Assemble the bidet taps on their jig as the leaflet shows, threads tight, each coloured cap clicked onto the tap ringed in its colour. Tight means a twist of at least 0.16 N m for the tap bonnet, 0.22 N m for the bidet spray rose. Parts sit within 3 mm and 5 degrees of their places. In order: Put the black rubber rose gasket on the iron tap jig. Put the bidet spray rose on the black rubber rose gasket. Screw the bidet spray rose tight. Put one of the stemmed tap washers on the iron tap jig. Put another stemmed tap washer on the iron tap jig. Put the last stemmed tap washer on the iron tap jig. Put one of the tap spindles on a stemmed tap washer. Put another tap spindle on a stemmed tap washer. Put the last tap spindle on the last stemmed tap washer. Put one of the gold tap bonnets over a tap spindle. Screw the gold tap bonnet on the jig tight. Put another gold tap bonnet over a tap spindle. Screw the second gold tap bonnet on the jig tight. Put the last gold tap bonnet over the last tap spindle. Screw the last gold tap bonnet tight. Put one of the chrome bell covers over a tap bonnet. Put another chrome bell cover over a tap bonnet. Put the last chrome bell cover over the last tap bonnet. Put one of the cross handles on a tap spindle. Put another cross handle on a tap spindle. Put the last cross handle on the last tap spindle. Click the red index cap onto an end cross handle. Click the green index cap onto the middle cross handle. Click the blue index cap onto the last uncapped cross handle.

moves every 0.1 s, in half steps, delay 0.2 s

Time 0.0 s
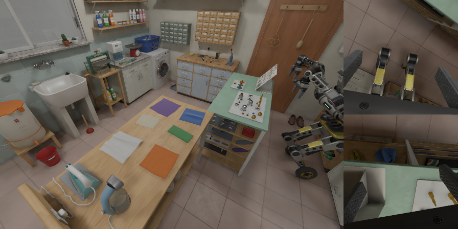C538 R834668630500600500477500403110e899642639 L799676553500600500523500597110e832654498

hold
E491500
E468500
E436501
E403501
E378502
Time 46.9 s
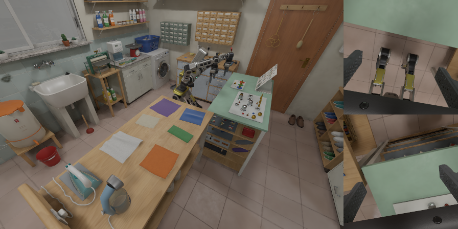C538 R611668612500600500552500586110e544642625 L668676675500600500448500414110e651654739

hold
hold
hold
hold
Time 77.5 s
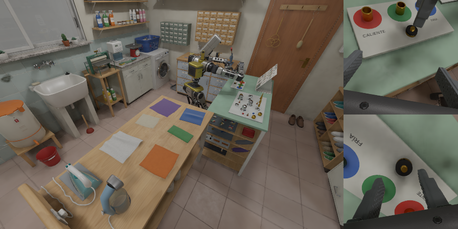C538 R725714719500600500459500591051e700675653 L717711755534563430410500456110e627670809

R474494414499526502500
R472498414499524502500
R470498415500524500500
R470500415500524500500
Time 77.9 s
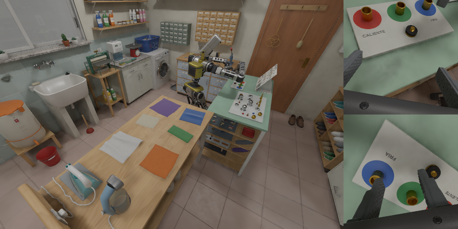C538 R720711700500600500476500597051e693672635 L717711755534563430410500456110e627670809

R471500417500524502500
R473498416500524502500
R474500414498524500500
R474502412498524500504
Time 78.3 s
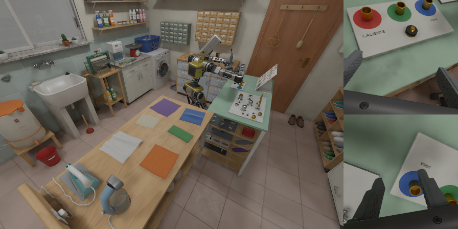C538 R713711682500600500495500600051e679663618 L717711755534563430410500456110e627670809

R474500412500524500500e418450452
R474498414500524500500
R472500414500524500497
R472502412500524502500
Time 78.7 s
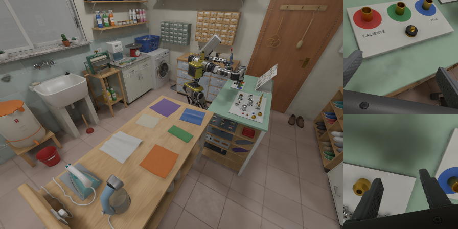C538 R707711663501600500513500599055e661652607 L717711755534563430410500456110e627670809

R472498412500524502500
R474496414498524500500
R473500416498524500500
R471502417500526500500
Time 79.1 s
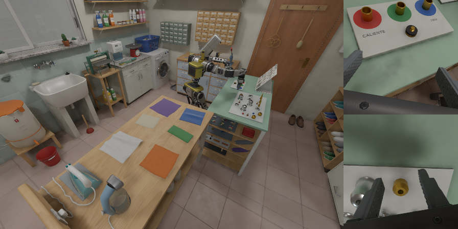C538 R701711643500600500531500595052e643643603 L717711755534563430410500456110e627670809

R470500415500526500505e432490499
R471498410500524500500
R473498410498524500497
R474500412498524500500
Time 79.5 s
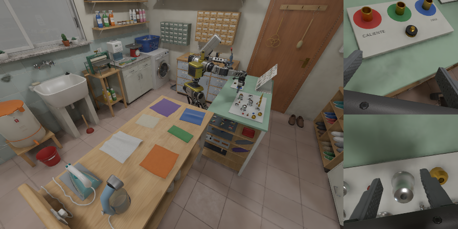C538 R696711627500600500547500588057e631640603 L717711755534563430410500456110e627670809

R475502416500524500500
R475506418500524500500
R478520421498522500500
R482536426498520500500e491518496
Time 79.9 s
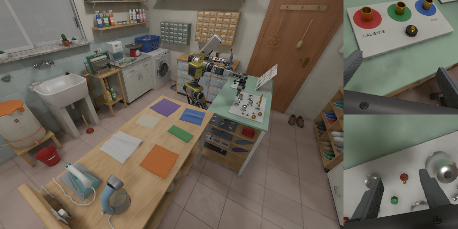C538 R689712606500600500564500577054e619639604 L717711755534563430410500456110e627670809

R489544441500516500504
R497544455500512500500
R499534471498508500500
R500520484498504500497
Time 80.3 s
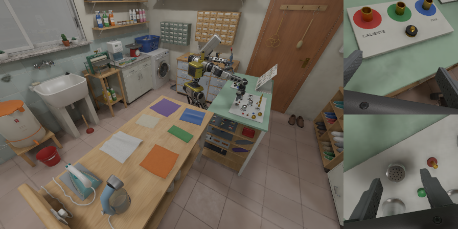C538 R687720592500600500573500568058e619643603 L717711755534563430410500456110e627670809

R500508494
hold
R500500500
hold
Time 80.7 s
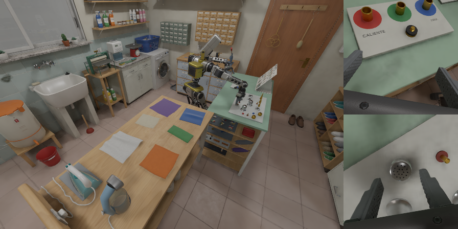C538 R687723590500600500574500567055e620644603 L717711755534563430410500456110e627670809

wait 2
R499512502500500500503
R499524502500500500496
R499530504500500500495
R499532502500500500495
R499528502500500500497
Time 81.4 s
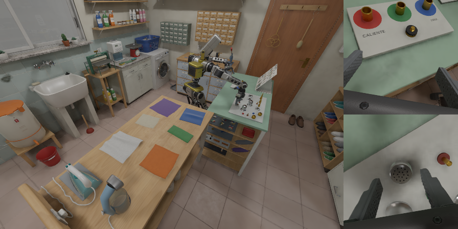C538 R686727590500600500574500567052e621645602 L717711755534563430410500456110e627670809

R498522500
hold
hold
R500500500
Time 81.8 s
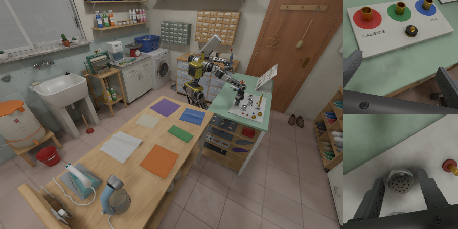C538 R686732591500600500574501567050e622646602 L717711755534563430410500456110e627670809

R500500500500500500495
hold
R500500500500500500495
hold
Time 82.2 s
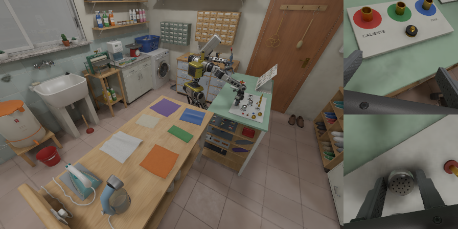C538 R686732591500600500574501567045e622646602 L717711755534563430410500456110e627670809

R500500500500500500495
hold
R500500500500500500495
hold
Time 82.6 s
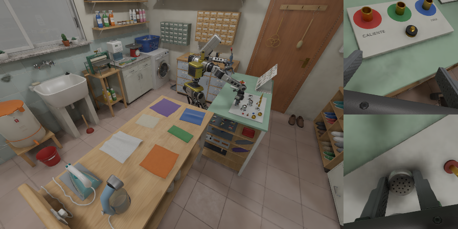C538 R686732591500600500574501567037e622646602 L717711755534563430410500456110e627670809

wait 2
R500488500
R500474502
R499454502e483490504
R501438506
R508436523502492500500
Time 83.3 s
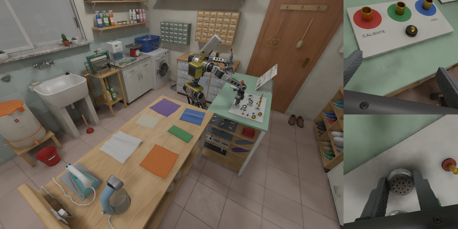C538 R686728591500600499574501567037e620645602 L717711755534563430410500456110e627670809

R513444544500484500500
R521464567500476500500
R525482582500470500500
R528494588500468500500
